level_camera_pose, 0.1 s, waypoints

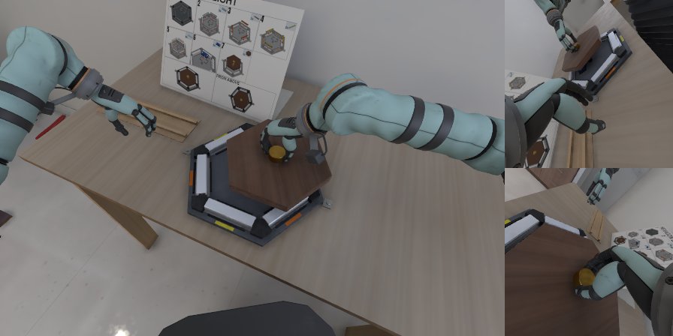R 62 406 336, 0 100 1, -81 -1 59, 30, tips 12 18 104, 18 60 105, 3 60 105. L -264 399 392, 0 100 0, -100 0 -2, 41, tips 13 -12 105, 17 -66 105, 3 -67 105. Base. Head -8 46. Camera 497, 2 81 59, 100 -2 0
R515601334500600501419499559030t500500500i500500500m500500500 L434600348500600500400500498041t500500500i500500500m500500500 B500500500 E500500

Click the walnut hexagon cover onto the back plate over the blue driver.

R508603334499600501418499557015t504526492i499482495m500492498 L434600348500600500400500497041t500501500i501501500m500500501 E502500
